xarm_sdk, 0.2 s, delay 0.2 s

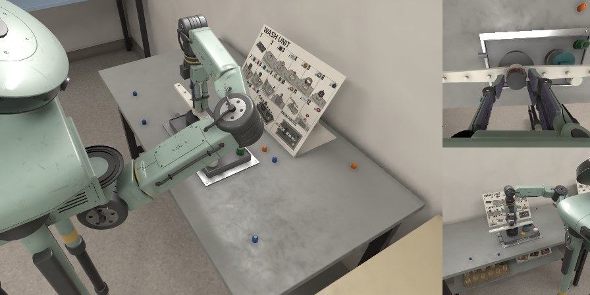R 612 275 148, 0 0 -100, -5 -100 0, 45. Base. Camera 214 -572 824, 36 63 -69, 87 -50 0
arm.set_servo_cartesian([612.0, 275.5, 147.7, 180.0, -0.2, -3.1])
arm.set_gripper_position(319)
base.move(0.0, 0.0, 0.0)

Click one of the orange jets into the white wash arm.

arm.set_servo_cartesian([615.9, 275.0, 162.8, 180.0, -0.2, -4.7])
base.move(0.1, 0.1, 0.0)
